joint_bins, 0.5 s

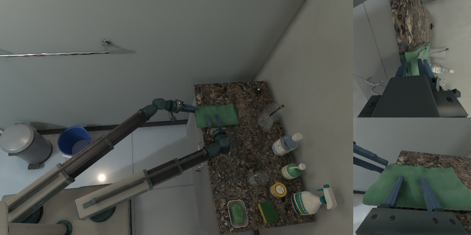R joints 72 137 137 66 -73 97, 481 -812 896, 92 0 -39, 0 -100 1, 47. L joints -54 212 211 52 -43 30, 538 -711 890, 0 -91 -42, 0 -42 91, 29. Torso joints 502. Camera -75 -442 2075, 43 -12 -90, -11 -99 7

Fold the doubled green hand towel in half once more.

128 127 127 128 128 128 162 128 127 127 127 127 128 93 128
